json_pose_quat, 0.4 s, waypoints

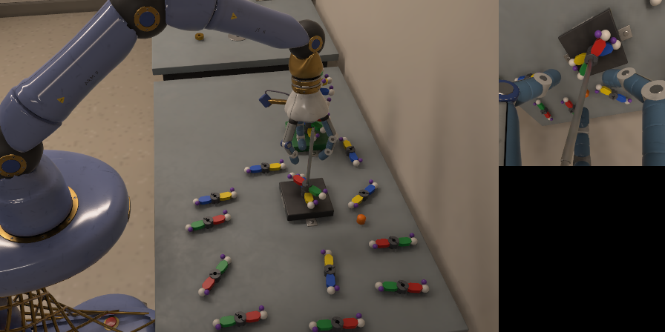R 624 76 938, 3 -22 -98, 85 51 -9, 52, tips 0 -35 147, 29 17 146, -29 17 146. Base. Camera 380 -711 1675, 11 72 -69, 99 -15 0
{"arm": {"position": [0.624, 0.076, 0.938], "rotation": [0.067, 0.485, 0.868, -0.088], "gripper": 0.052, "thumb": [0.000, -0.035, 0.147], "index": [0.029, 0.017, 0.146], "middle": [-0.029, 0.017, 0.146]}, "base": [0.000, 0.000, 0.000]}

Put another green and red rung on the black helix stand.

{"arm": {"position": [0.570, 0.014, 0.957], "rotation": [0.022, 0.351, 0.935, -0.038], "thumb": [0.000, -0.035, 0.146], "index": [0.030, 0.017, 0.146]}}
